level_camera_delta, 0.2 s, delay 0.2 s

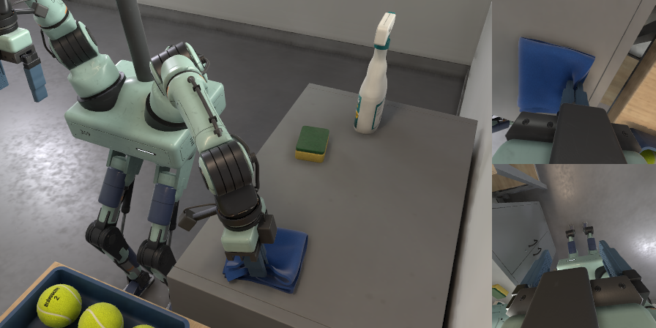R -450 487 847, 0 100 0, -91 0 42, 94. L 21 656 537, 22 98 1, -23 6 -97, 6. Camera 1581, 0 63 78, 100 0 0

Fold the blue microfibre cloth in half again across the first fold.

R500500500 L501502506500500500494
